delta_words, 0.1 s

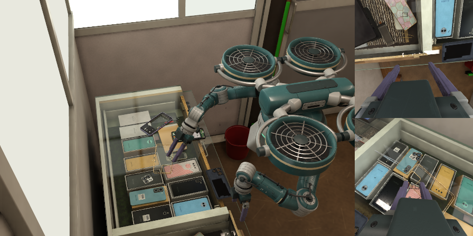R -26 1248 1078, -47 79 -39, -63 1 78, 32. L 240 1228 791, 0 100 0, -22 0 98, 80. Camera 1305, 0 68 73, 100 0 0

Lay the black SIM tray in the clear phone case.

R left 22 down 10 away 31 cw 5 close 5 L right 0
